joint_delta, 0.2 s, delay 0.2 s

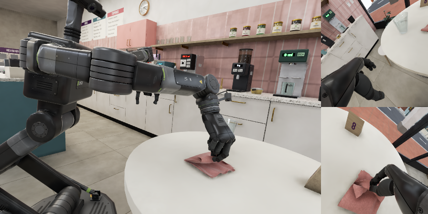R joints 92 36 -90 72 59 -90 100, 629 -298 41, -8 15 -99, 45 -88 -17, 0, tips 15 38 126, 24 49 125, 8 50 126, -10 43 56, -22 42 51. L joints 116 23 -99 134 69 -100 126, 386 62 145, 3 0 -100, -96 -29 -3, 76, tips 15 -1 125, 23 -92 126, 6 -92 125, -10 -41 66, -21 -39 60. Torso joints 190. Camera 425 -795 279, 4 98 -18, 100 -3 7

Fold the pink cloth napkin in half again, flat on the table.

R496504488476522532483500t501522492i497492497m497490495r499500501l500500500 L501500501500501500500499t500500500i500500500m500500500r500500500l500500499
